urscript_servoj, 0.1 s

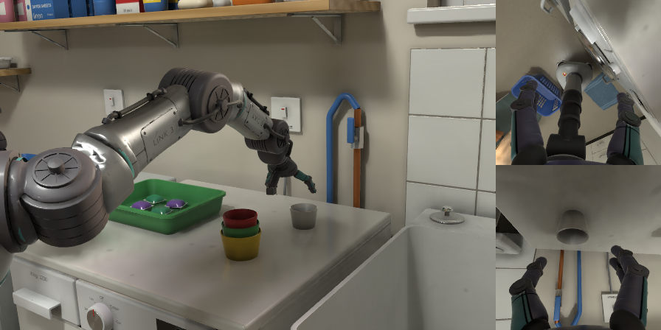R joints 124 40 -17 56 -2 -20 -102, 429 -541 91, 53 -38 -76, 54 84 -5, 71, tips 0 -42 96, 8 41 97, -8 40 97. L joints 121 6 75 81 122 85 -20, 325 -19 169, 0 0 -100, 0 -100 0, 83, tips 0 50 96, 8 -49 97, -8 -49 97. Torso joints 298. Camera -573 -296 400, 96 -15 -24, -16 -99 -4
servoj([2.1679, 0.7022, -0.2900, 0.9718, -0.0290, -0.3417, -1.7778]) # right
rq_move(37) # right
set_thumb([0.000, -0.042, 0.096]) # right
set_index([0.008, 0.041, 0.097]) # right
set_middle([-0.008, 0.040, 0.097]) # right
servoj([2.1104, 0.0966, 1.3149, 1.4220, 2.1331, 1.4790, -0.3423]) # left
rq_move(0) # left
set_thumb([0.000, 0.050, 0.096]) # left
set_index([0.008, -0.049, 0.097]) # left
set_middle([-0.008, -0.049, 0.097]) # left
set_torso([0.298])

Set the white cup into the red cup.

servoj([2.0364, 0.7209, -0.2372, 0.8635, 0.0153, -0.2359, -1.7208]) # right
set_index([0.008, 0.040, 0.097]) # right
set_middle([-0.008, 0.041, 0.097]) # right
